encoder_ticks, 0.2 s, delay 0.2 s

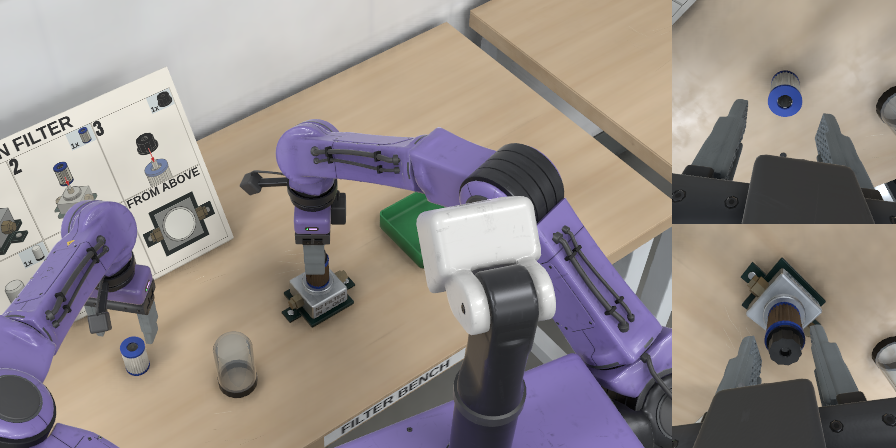R joints 138 -17 18 74 20 -72 159, 554 -27 114, 0 0 -100, -91 42 0, 45. L joints 125 43 47 91 -39 -88 26, 551 266 97, 0 0 -100, -57 -82 0, 62. Torso joints 655. Base. Camera -369 321 1300, 61 -25 -75, -40 -92 -2
3622,1859,2252,2894,2278,1224,3859,45,3471,2537,2586,3081,1608,1043,2342,62,655,0,0,2048

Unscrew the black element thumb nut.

3624,1858,2253,2895,2279,1224,3860,5,3471,2537,2586,3080,1608,1043,2342,62,655,0,0,2048
